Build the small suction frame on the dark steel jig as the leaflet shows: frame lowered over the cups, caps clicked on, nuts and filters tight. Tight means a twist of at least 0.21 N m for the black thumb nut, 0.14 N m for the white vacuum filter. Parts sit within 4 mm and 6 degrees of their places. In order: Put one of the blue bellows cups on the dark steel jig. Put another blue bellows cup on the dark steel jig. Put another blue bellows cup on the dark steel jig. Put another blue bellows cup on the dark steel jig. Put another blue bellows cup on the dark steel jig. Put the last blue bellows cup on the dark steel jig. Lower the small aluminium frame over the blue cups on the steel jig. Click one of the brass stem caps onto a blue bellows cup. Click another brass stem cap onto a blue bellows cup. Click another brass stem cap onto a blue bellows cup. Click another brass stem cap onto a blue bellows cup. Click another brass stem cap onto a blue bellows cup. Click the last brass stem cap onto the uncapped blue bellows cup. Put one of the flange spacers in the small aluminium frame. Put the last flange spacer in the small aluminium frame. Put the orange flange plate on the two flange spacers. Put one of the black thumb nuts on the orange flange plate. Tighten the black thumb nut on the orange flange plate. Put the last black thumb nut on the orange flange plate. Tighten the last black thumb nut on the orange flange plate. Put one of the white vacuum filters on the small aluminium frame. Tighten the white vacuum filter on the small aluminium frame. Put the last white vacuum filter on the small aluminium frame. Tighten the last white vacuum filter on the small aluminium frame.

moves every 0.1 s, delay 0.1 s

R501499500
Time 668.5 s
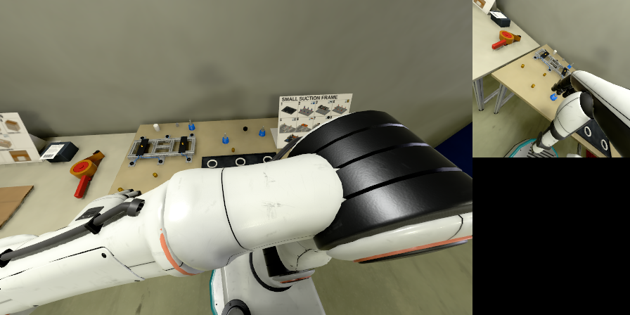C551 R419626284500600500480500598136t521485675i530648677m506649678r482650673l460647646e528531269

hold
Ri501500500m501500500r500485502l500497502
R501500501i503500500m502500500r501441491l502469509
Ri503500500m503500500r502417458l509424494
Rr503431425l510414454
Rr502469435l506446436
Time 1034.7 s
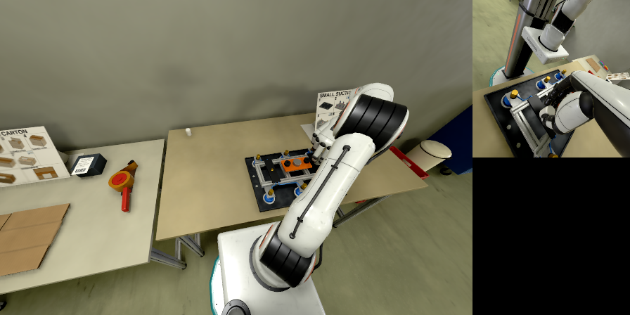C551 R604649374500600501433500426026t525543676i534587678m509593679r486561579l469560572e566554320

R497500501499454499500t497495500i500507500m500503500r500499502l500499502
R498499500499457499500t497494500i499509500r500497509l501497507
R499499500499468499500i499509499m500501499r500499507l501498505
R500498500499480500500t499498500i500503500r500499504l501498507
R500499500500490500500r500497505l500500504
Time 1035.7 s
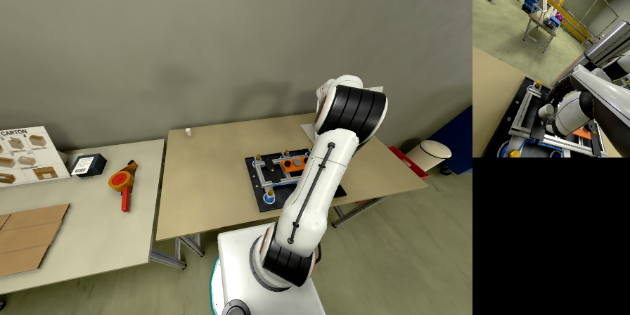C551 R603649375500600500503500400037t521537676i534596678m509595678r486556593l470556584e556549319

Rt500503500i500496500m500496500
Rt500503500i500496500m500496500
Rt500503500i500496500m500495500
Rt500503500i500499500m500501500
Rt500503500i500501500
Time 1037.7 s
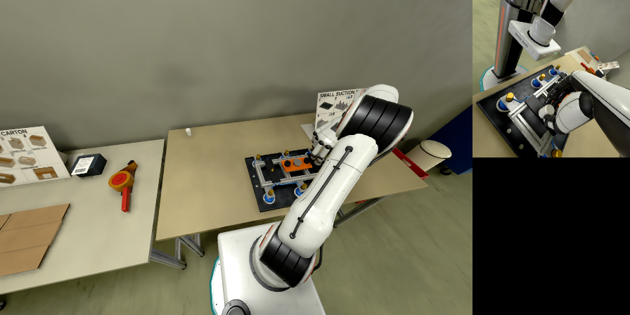C551 R604649374500600499413499450023t519545676i534588677m509590678r486560580l469559572e570554317

R498498499500501500500t500499500i500501500m500501500r500499501
R498498499501484499500t500499500r500499501
R499499500501466499500t501499500i500502500m500502500
R499499500500457500500t500499500i500502500m500503500
R499499500499456500500t500496500i500505500m500505500r500499502l501499501
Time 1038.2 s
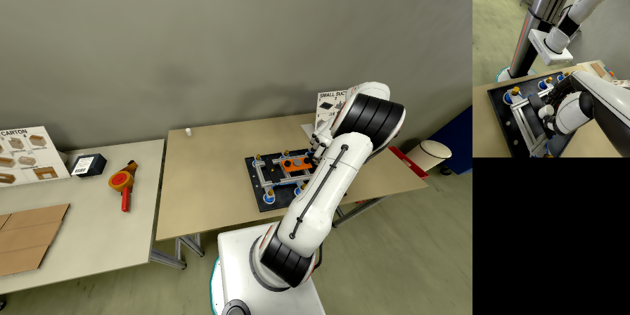C551 R604649374500600501440501420028t519542676i534591677m509592678r486559581l469559573e566554320

R498499499499455499500t501495500r500499506l500500504
R498499499499457499500t502496501r500499505l501497507
R499499499499468499500i500502501r499502506l500499505
R500499499499481499500r499501505
R500499499499491499500t501500500r500501505l500500502
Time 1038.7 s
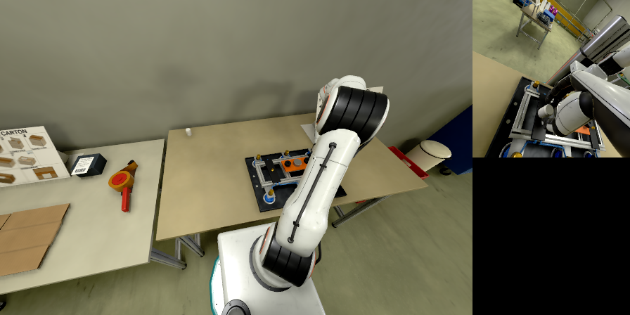C551 R603649374500600501501501400038t520537677i534596678m509596678r486559589l469557580e557549319

R499500499r500500503l501500502
Rr500499502l501500502
Rt500503500i500495500m500497500r500498502l501499503
Rt500505500i500493500m500495500
Ri500493500m500495500
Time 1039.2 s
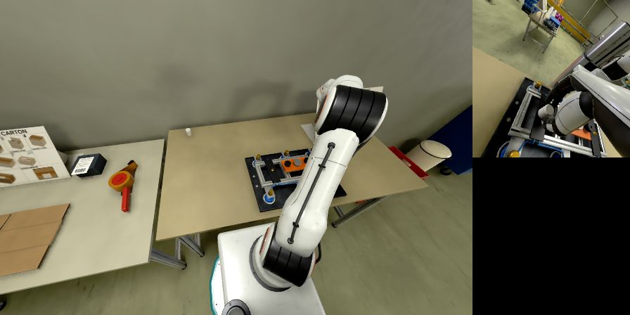C551 R603649374500600500503500400032t521540677i534592679m509594678r486557594l470556584e556549319

Rt500505500i499493500m500495500
Rt500504500i499496500m500495500
Rt500499500i500498499m500495500
R500499499500503500500t501504499i500495498m500498499
R500499500500518500500t501511497i499491498m500496498r500501497l501500498
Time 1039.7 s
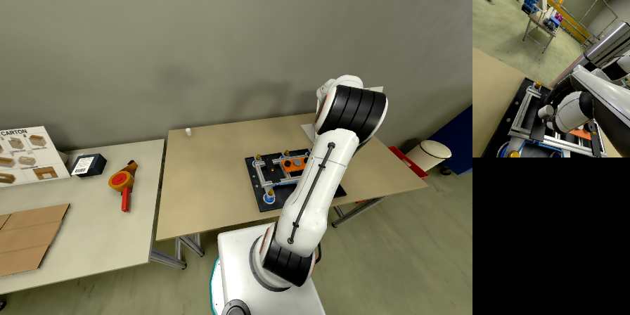C551 R603649374500600500501500400026t521541677i534588678m509588679r486557594l470556584e557549319

R500499500500534500500t502516496i498490498m500495497r500500496l501501496
R500499500500542500500m500494497r500500496
R499500499501543500500t505516496i498491497m499491496r500500496l501501496
R498500499501543501500t509517496i498490497m499489496r500500496l501501497
R499499499501541501500t512517495r500501496l500501497
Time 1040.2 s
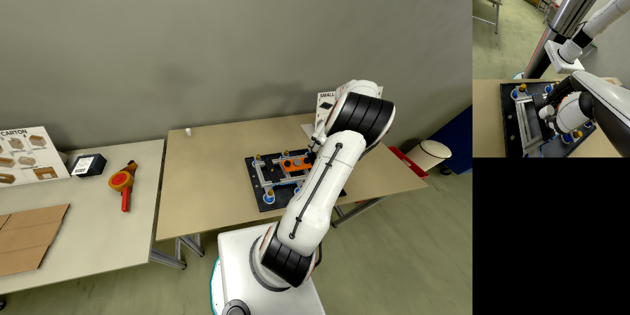C551 R604649374501600499434500425021t514545676i535584678m509590678r486557588l470557579e567555321

R498499500502531501500t513518495i497492497r500501496l500501497
R497498501502519501500t514518495m499487495r500501496l500501497
R497499501502509501500
Rr499501496l500501497
R497499502501501500500
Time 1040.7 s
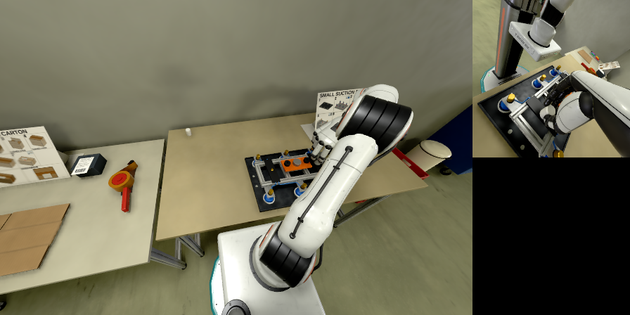C551 R604649374500600499413500450021t518545676i534583678m509591678r486558582l469559574e570554317

hold
Rt511517495r500502499l500500499
Rt508513497i498495498m500490496
R497498502501503500500t503504499i499498500m500496499r500501500
R497498502501501500500t500499500i500501500m500501500r500499501l500500501
R497499502501485500500t500499500i500501500
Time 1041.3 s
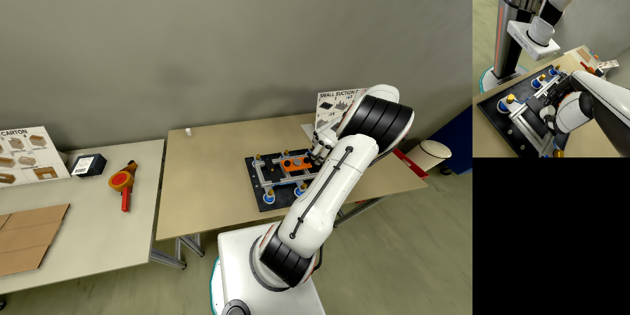C551 R604649374500600499413500451023t518544676i535584678m509592679r486560580l468559573e570554317

R497499502501468500500t500499500i500502500m500502500r500499500
R497499502500461500500t500498500m500503500
R498500501499459499500t500495500i499506499m500506500r500499502l501499501
R499500500499458499500t502494500i499509499m500504500r500499506l500500504
R499500500499459499500t503496500i499509499m500501499r500499505l501498506
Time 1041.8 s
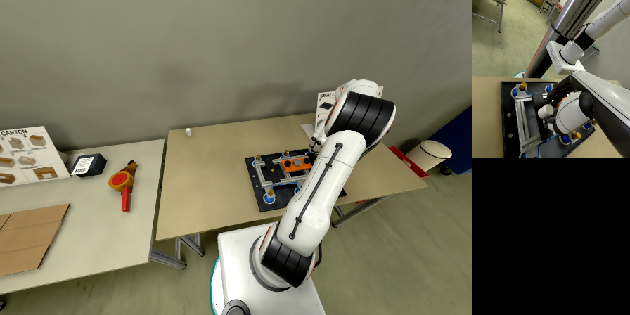C551 R603649375500600501463500407036t518538676i534593678m509598679r486558583l468559575e563553321

R499499499499469499500i499505500r500499509l500499505
R500499499499481499500i499500500l502497505
R500499499499490500500r500500506l501498504
R500499499l501498504
Rl500500502
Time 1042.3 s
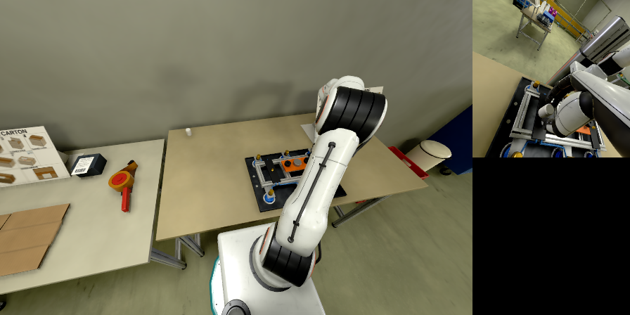C551 R603649375500600500496500400039t521537676i533597678m509596678r486557593l470555583e558550320

Rt501501500i500499500m500498500r500500501l500500502
Rt501504500i500497500m500496500
Ri500497500m500496500
Ri500497500m500496500
Rt500503500i500497500m500496500l501500500
Ri500497500m500496500
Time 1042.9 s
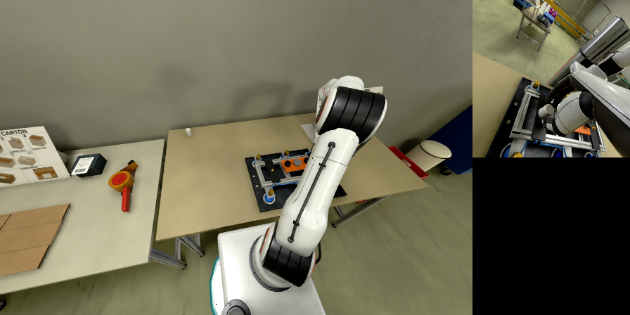C551 R603649375500600499496499400030t522541676i533593678m509592678r486557594l469555585e558550320

Rt500503500i500497500m501500500
Rt500503501i500496501m500501500
R499499499501503500500t500498500i500501500m500499500
R500499499501517500500t500505499i500498499m500495499r500500498l500500499
R500499499500531500500t501511497i499495498m500493498r500500496l501500496
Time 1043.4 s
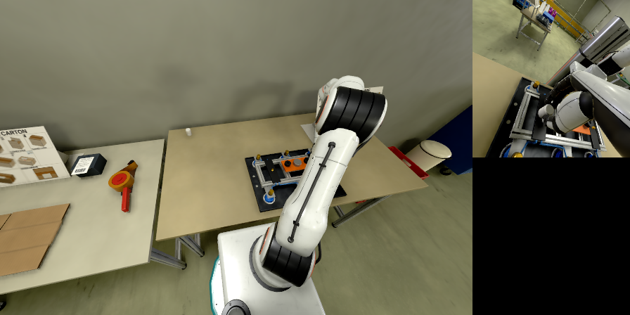C551 R603649375500600500491500400027t522542677i534591678m509591678r486557594l470555585e559551320

R501500499500538500500t501510498i499495499r500500496
R501499499500540500500t502510497m499493497r500500496l501501496
R500499499501541501500t505511497i499495499m499492497r500500496l501501496
R500500498501538501500t508513497i499493498m499492497r500500496
R501499498501529500500t508514496i498492497m500493497r500501496l500501497
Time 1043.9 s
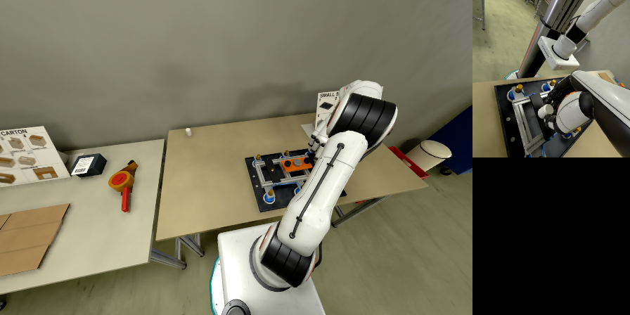C551 R604649375501600499427500431022t517546675i534590678m509588677r486557587l471556579e569555319

R500499498501519500500t510514496r499501496l500501497
R500499498501509500500r499501496l500501497
Rt511514496r499501496l500501497
hold
R500498497501501500500t513514497i498492498r500502498l500501498
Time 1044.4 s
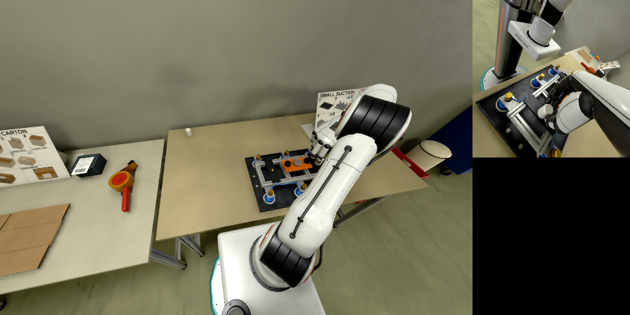C551 R604649375500600499413500450021t516546675i534590677m509587677r486558581l470558574e570554318

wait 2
Rt510511497i499493498m500496498r500501499
R500498498t503504499i500498499m500499499r499500500
Rt500499500i500501500m500501500r500499500
R501496498t500499500m500501500
R500484498t501498500i499502500m500502500
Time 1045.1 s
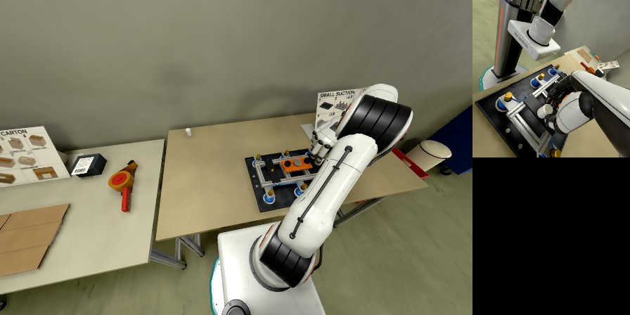C551 R603649375500600500413500450024t515545675i534591678m509588677r486559580l469559572e570554317

R498473500500499500500t501498500i500502500m500502500
R491476503500492500500t501494500i500505500m500506500r500499502l500499502
R483487505500485500500t503496501i500502500m500504501r500499503l500498505
R476494508499482500500t504491501i500507500m500509501r500499508
R471499510499481500500t504493501i500504501l501498507
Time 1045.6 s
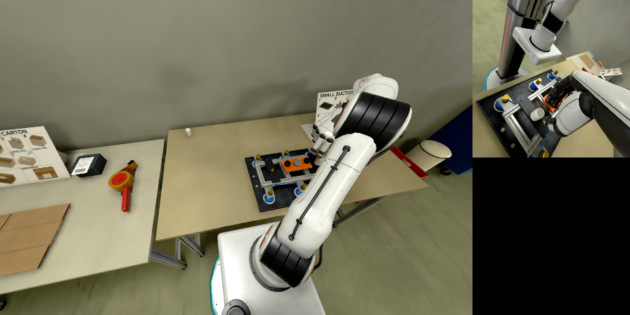C551 R600639376500600501419501441033t517540676i534595678m509593677r486558582l469558575e566551317

R468502512499481500500i500504500
R466503513499481500500i500501500r500500503l501499506
R465502513500481500500r500500503l501500503
R465501513500482500500r500500503l501500503
R466501512500482500500r500500503l500500501
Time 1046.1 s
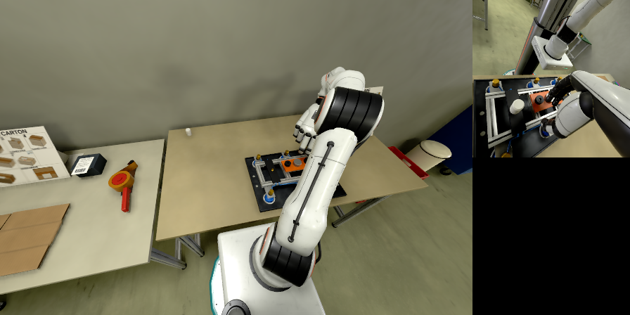C551 R581640384501600500449500414046t521533677i534600678m509600678r486557591l470556584e554551322

R466503512500482501500
R466504512500482500500
R468504512500482500500
R468503513500481500500
R470503514500481500500
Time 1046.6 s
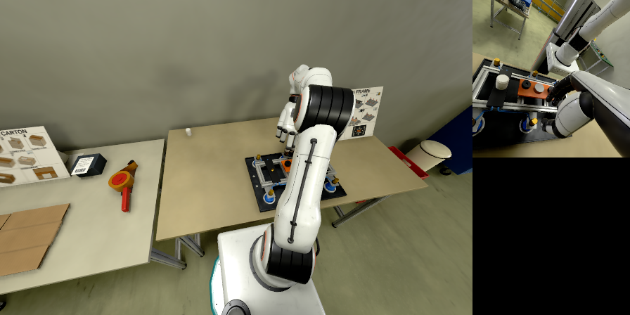C551 R563642391501600500482500402046t521533677i534600678m509600678r486557593l470555584e544552327

R468503513500482501500
R468503511500482501500
R468502511501482500500
R468501512501482500500
R468502512501482500500
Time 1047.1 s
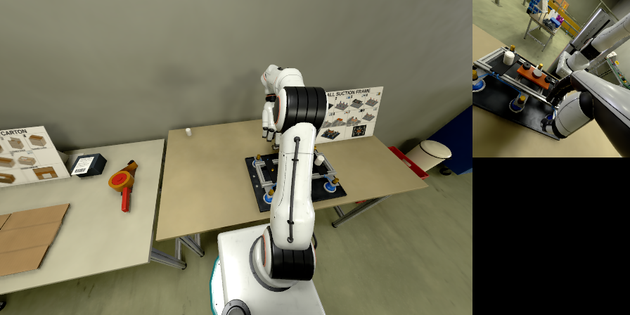C551 R545644398501600500518500402046t521533677i534600678m509600678r486557593l470555584e533554330

R468503511500481500500
R468504512500481500500
R468504513501482500500
R468503514501482501500
R468502513501481501500
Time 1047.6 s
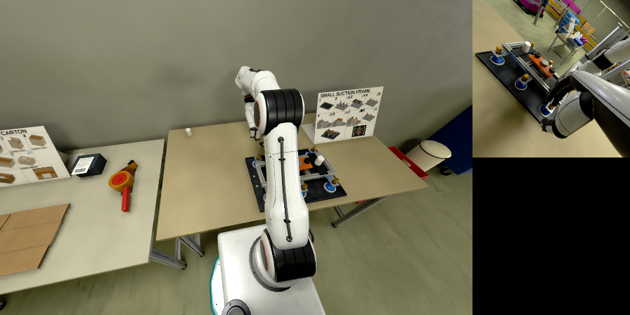C551 R528646405501600500551499414046t521533677i534600678m509600678r486557593l470555584e522558332

R469502512501481500500
R468503512501481500500
R468504512501482500500
R469503512501482500500
R469503512501482501500
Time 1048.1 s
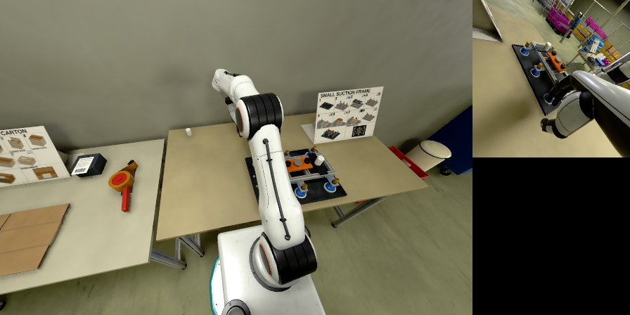C551 R510648412501600500578499437046t521533677i534600678m509600678r486557593l470555584e512562333

R470503512501481501500
R469503512501481501500
R468503512501482501500
R469502514501482500500
R470502514501481500500
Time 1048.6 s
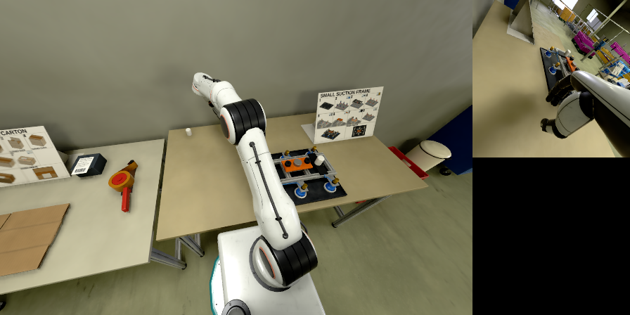C551 R492651419501600499595499468046t521533677i534600678m509600678r486557593l470555584e502567333

R469501513501481501500
R469500513501481501500
R470501513501482501500
R471503512501482501500
R470502512501481501500
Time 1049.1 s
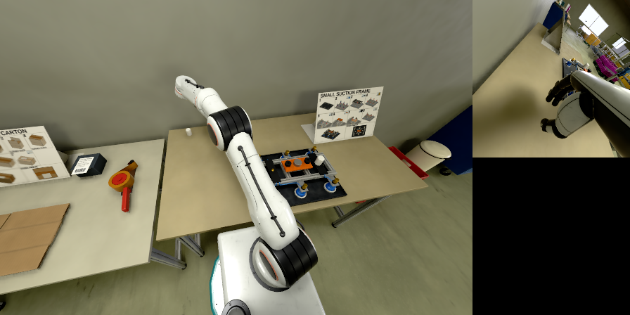C551 R475652426501600499600499504046t521533677i534600678m509600678r486557593l470555584e494572333

R470501512502481501500
R469502513502482501500
R472502513501483501500
R483501508501489501500
hold
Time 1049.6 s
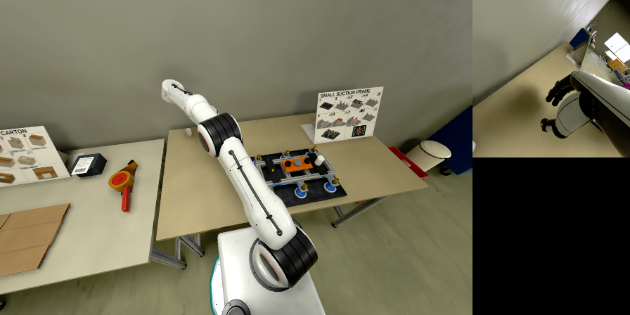C551 R458654433502600499593499537046t521533677i534600678m509600678r486557593l470555584e489577332

R501498500501500502500
hold
R502499499
hold
hold
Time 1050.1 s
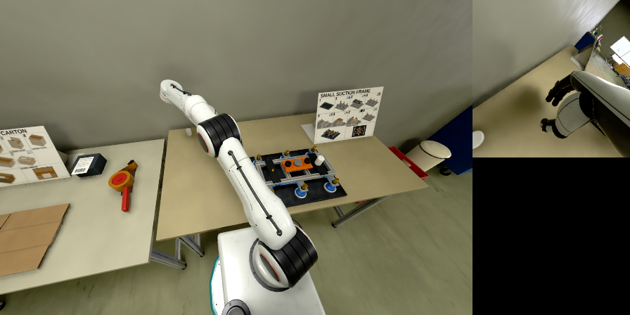C551 R458654433500600500593500538046t521533677i534600678m509600678r486557593l470555584e489575332

hold
hold
R502499499
R503498499
R503498499
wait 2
